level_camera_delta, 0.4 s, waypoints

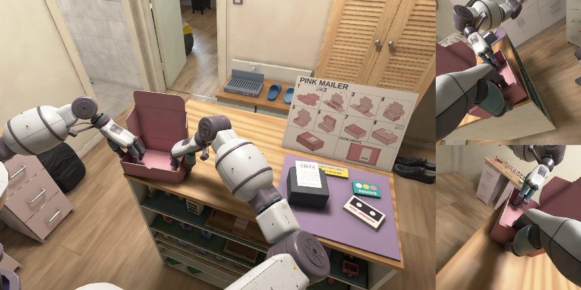R -140 738 653, 0 100 1, -95 0 31, 4, tips 19 56 152, 29 79 152, 6 82 152. L -373 723 702, 2 100 1, -97 2 24, 14, tips 22 -49 151, 30 -83 153, 6 -84 154. Base. Camera 1649, -2 68 73, 100 3 0

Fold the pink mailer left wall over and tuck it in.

R500509500500500499496t505526488i500489497m500497499 L502501501500500500486t502479491i500510497m501507497 B500500500
